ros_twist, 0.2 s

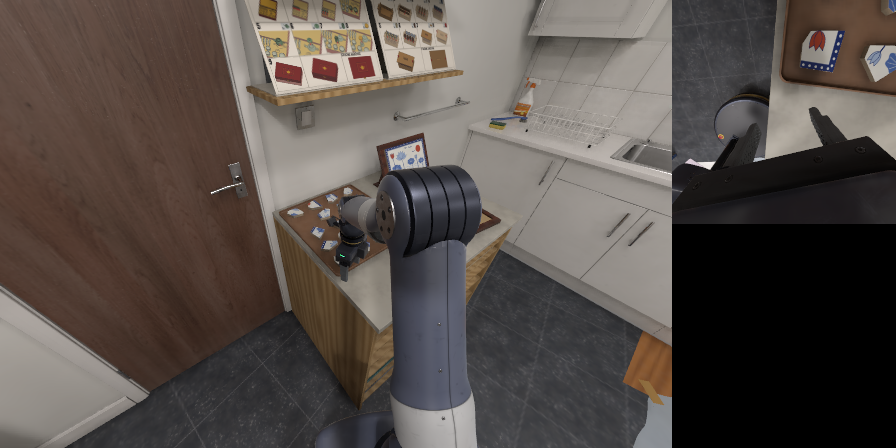R 523 52 905, 0 0 -100, 82 -57 0, 72. Base. Camera 26 145 1492, 77 -7 -63, -10 -100 0

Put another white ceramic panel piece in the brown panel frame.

twist: {linear: {x: 0.002, y: 0.002, z: -0.001}, angular: {x: 0.00, y: 0.00, z: 0.00}}
gripper: {position: 0.072}
cmd_vel: {linear: {x: 0.015, y: 0.231}, angular: {z: -0.62}}
